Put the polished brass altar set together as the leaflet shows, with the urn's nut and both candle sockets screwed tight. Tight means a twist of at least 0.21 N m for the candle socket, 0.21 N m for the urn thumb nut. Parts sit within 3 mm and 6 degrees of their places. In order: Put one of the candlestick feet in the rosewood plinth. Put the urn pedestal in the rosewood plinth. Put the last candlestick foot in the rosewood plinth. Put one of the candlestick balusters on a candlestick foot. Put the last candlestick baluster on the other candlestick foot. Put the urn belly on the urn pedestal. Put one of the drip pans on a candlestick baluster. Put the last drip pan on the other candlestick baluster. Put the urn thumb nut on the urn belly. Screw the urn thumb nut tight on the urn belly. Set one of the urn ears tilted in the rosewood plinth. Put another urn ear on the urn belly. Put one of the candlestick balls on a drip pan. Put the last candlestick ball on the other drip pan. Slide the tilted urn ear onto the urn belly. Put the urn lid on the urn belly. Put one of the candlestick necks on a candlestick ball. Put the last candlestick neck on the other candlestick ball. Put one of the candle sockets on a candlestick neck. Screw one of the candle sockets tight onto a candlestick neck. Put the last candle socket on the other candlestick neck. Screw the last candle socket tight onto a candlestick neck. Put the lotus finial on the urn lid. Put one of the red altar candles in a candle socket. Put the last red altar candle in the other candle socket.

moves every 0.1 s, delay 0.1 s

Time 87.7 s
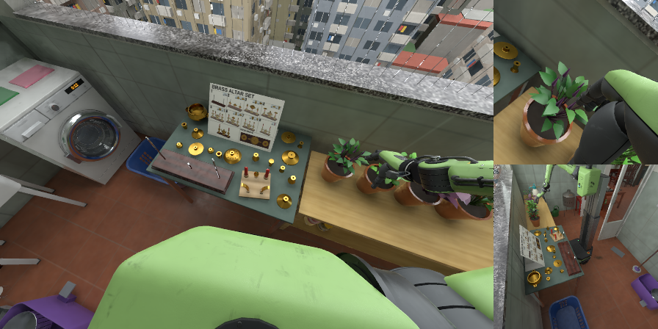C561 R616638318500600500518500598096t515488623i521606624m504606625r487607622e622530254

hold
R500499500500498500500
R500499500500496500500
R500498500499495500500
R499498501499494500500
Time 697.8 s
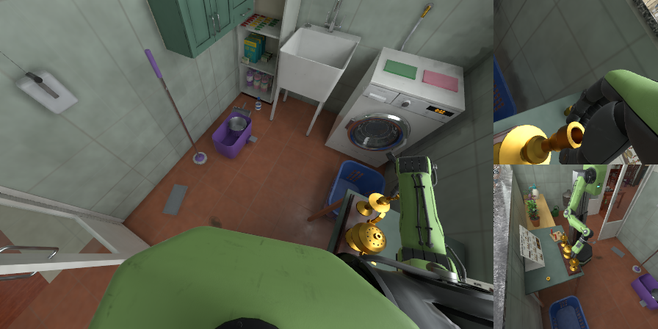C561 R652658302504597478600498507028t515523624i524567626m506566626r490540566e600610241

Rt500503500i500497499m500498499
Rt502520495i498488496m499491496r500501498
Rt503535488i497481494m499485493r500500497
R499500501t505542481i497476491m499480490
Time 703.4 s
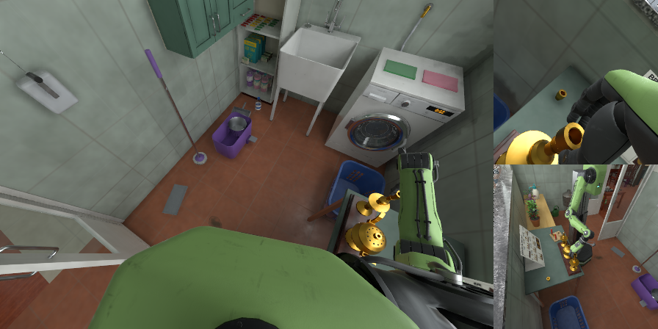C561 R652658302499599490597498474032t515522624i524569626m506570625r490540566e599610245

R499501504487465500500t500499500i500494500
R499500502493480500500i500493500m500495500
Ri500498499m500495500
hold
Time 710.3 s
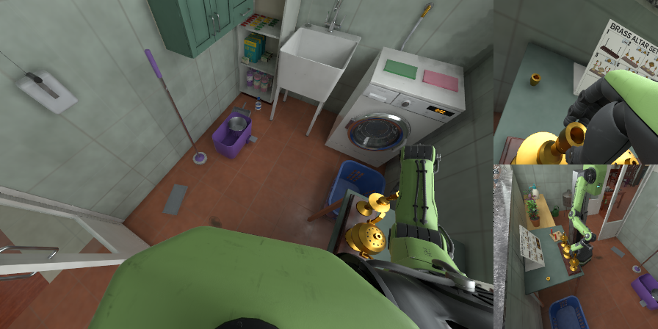C561 R652658302501600504564503423022t509527624i526562625m508566625r490542557e598608254

Rt499499500i500501500m500501500
Rt499498500i500503500m501503500
Rt500498500i499504500m500504500
Rt502493500i500508500m500508500r500500502
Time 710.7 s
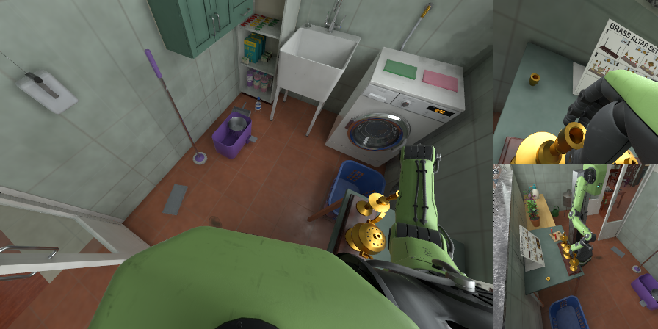C561 R652659302501600504564503423027t508525624i527565626m508568625r490541558e598608254

Rt505494500i499509499m499506500r500499505
Rt505496500i498506499m499502500r500499506
Rt504500500i498502500r500499505
Rt503501500r500500504
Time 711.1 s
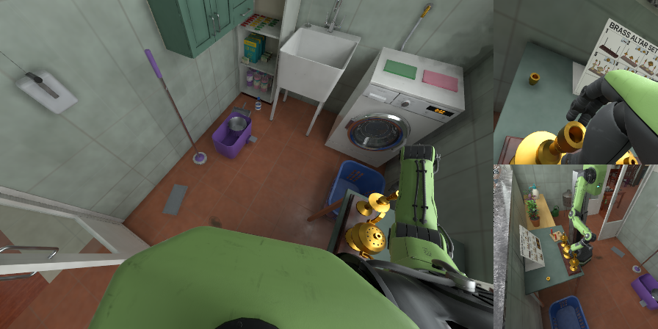C561 R652659302501600504564503423040t512519624i526574625m507575625r490540562e598608255

hold
hold
Ri499500500
hold
R499499500500495500500
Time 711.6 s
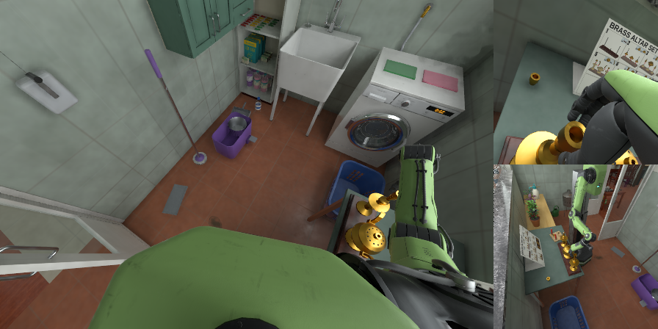C561 R652659302501600504564503423039t515520624i524574625m507573625r490540566e598608255

R498498500499488500500
R499499500496474501500
R500500501493464502500
R500500502491464503500
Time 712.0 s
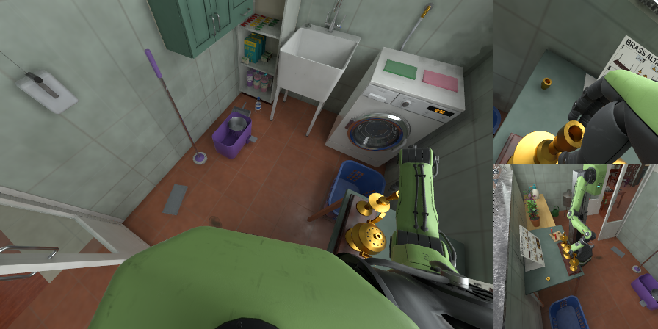C561 R652658302500600500582500442039t515520624i523574625m507573625r490540566e598609250

R500500502491472502500t500503500i500496500m500496500
R500500502495484501500t500504500i500495500
Ri500495500m500496500
R499500501500499500500t500503500i500495500m500496500
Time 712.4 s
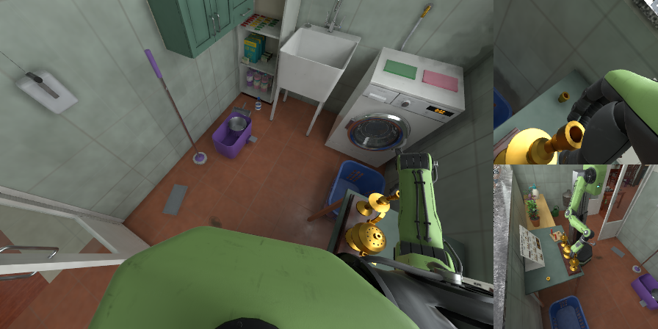C561 R652658302499599490596498473032t515522624i523570625m507570625r490540566e599610244

Rt500503500i500495500m500496500
Ri501500500m500495500
Rt500503500m500501500
Rt501506499i499495499m500497499
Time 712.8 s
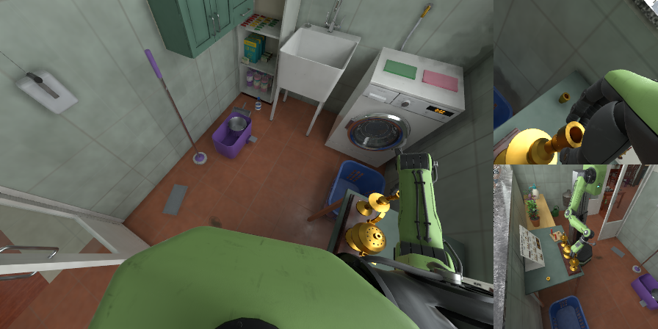C561 R652658302499599490596498473028t515525624i524568626m507567626r490540566e599610244

Rt502521494i498486497m499489496r500500498
Rt503530489i497481494m499483493r500500497
R500500500500502500500t503530489i498481494m499483493
R499500499504512499500t504532487i497481494m499483493r500500497
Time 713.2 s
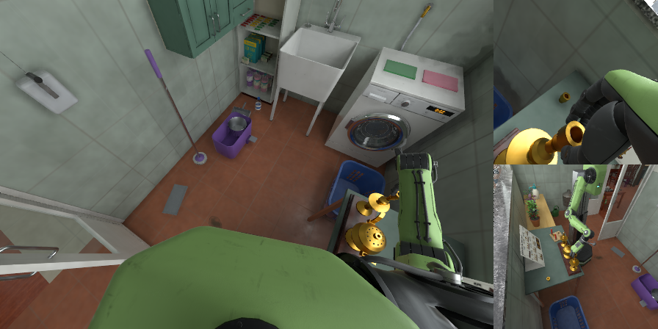C561 R652658302499600490596499473024t515527624i524566626m506566625r490540564e599610244

R499500499508523498500t504533486i497481493r500500497
R499500498508529498500t506535484i497480493m499482492
R498500498507530498500t509539482i497478492m500480491r500500497
R498500498505529499500t510539482m500479490
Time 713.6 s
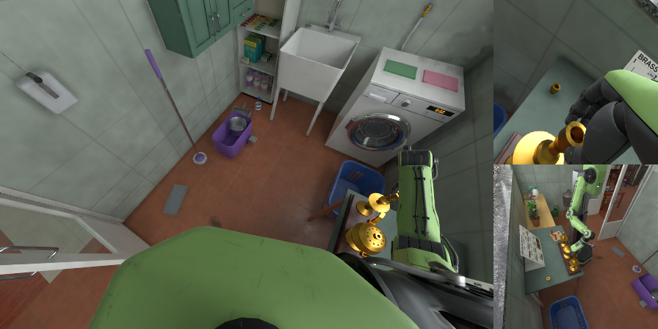C561 R652658302500600500583500444022t510528623i525565625m505567625r490540560e598610248

R498500498503525500500t513538482i495480492r500501497
R498500498501516500500
R497499499t516539481m498478490
Rt517539481r500501499
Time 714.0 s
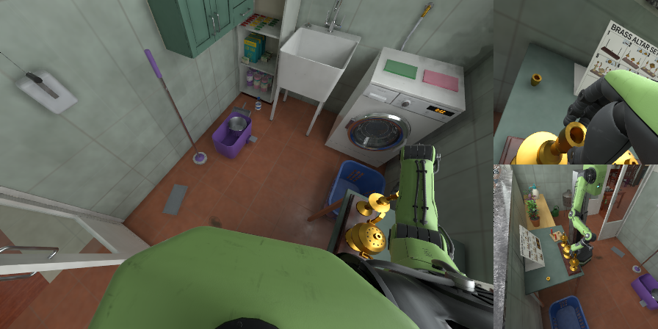C561 R652658302501600504564502423021t507529623i526563625m507567625r490541557e598608254

hold
Rt513530488i495485494m499483493
Rt504511497i498494498m500494498
Rt499499500i499500500m501501500r500499501
